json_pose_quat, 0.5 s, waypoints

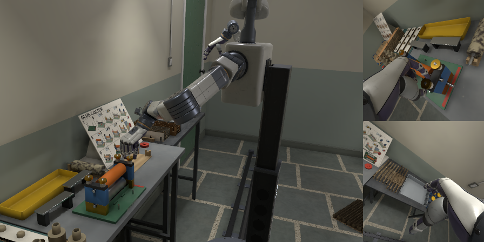R 340 -423 515, 0 0 -100, 100 0 0, 96, tips 15 -12 123, 21 106 124, 4 106 125, -13 107 122, -28 104 102. L 419 420 161, 0 0 -100, -49 -87 0, 7, tips 3 -30 124, 27 -61 125, 7 -45 69, -10 -42 62, -21 -40 56. Base. Camera -241 1412 701, 37 -88 -30, -91 -40 4
{"right": {"position": [0.340, -0.423, 0.515], "rotation": [0.000, 0.707, 0.707, 0.000], "gripper": 0.096, "thumb": [0.015, -0.012, 0.123], "index": [0.021, 0.106, 0.124], "middle": [0.004, 0.106, 0.125], "ring": [-0.013, 0.107, 0.122], "little": [-0.028, 0.104, 0.102]}, "left": {"position": [0.419, 0.420, 0.161], "rotation": [0.002, 0.967, -0.255, 0.001], "gripper": 0.007, "thumb": [0.003, -0.030, 0.124], "index": [0.027, -0.061, 0.125], "middle": [0.007, -0.045, 0.069], "ring": [-0.010, -0.042, 0.062], "little": [-0.021, -0.040, 0.056]}, "base": [0.000, 0.000, 0.000]}

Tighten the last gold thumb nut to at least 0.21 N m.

{"right": {"position": [0.340, -0.422, 0.515]}, "left": {"gripper": 0.010, "thumb": [0.001, -0.028, 0.124], "index": [0.029, -0.065, 0.125], "middle": [0.007, -0.045, 0.068], "little": [-0.021, -0.040, 0.055]}}
